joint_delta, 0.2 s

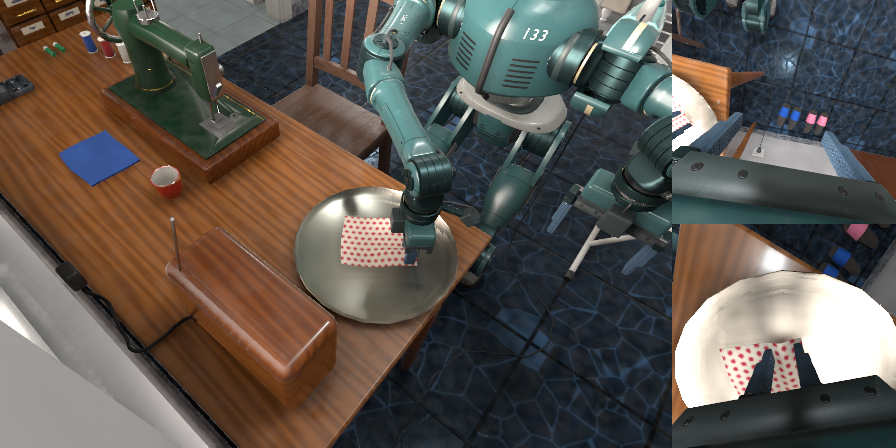R joints 93 -13 -96 42 -83 88 -75, 535 94 778, 0 0 -100, 77 64 0, 28. L joints 104 66 -83 102 100 -109 38, 426 343 915, 0 0 -100, 0 100 0, 110. Torso joints 210. Camera 984 277 1467, -47 -38 -80, -65 76 1

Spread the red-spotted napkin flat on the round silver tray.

R496478499458499501481509 L500500500500500500500500
